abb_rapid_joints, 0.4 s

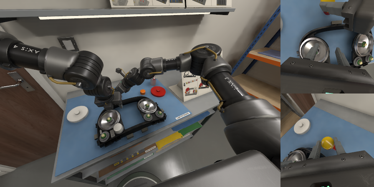R joints 100 20 -109 96 -27 -4 -72, 620 33 107, 35 66 -66, 86 -50 -5, 41. L joints 120 8 -110 119 -61 -1 11, 480 34 117, 30 -12 -95, -16 -98 8, 56. Torso joints 668. Base. Head -14 43. Camera 130 -20 519, 71 -18 -68, -25 -97 0
T_ROB_R: MoveAbsJ [100.1,20.2,-108.7,95.9,-27.0,-4.4,-71.7], vmax, fine, tool0;
T_ROB_R: g_MoveTo 41.0;
T_ROB_L: MoveAbsJ [119.6,7.8,-110.3,118.6,-61.4,-0.7,11.5], vmax, fine, tool0;
T_ROB_L: g_MoveTo 56.5;
Set_torso [667.7];
Set_base [0.0,0.0,0.0];
Set_head [-14.3,42.9];

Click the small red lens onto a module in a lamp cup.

T_ROB_R: MoveAbsJ [100.5,39.4,-109.2,115.1,-24.4,-4.1,-78.1], vmax, fine, tool0;
T_ROB_R: g_MoveTo 31.6;
T_ROB_L: MoveAbsJ [116.7,11.0,-114.0,105.8,-54.2,4.2,-23.9], vmax, fine, tool0;
T_ROB_L: g_MoveTo 57.1;
Set_head [-14.3,42.8];
